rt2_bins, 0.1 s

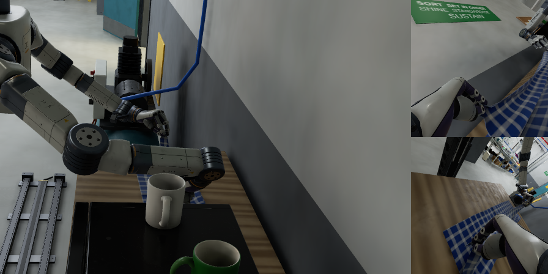R 587 -302 99, 11 -1 -99, -51 86 -6, 0, tips 14 36 126, 24 47 125, 7 52 126, -10 43 56, -22 42 51. L 602 286 106, 61 -54 -58, -43 39 -82, 0, tips 16 -39 125, 25 -50 126, 4 -46 125, -10 -43 56, -22 -42 51. Base. Camera 337 -1546 860, 21 90 -38, 98 -18 12

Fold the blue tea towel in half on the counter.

0 124 128 122 128 130 132 255 128 128 128 128 128 128 128 128 128 128 128 128 128 128 128 119 128 122 131 131 127 255 128 128 128 128 128 128 128 128 128 128 128 128 128 128 128 128 128 128
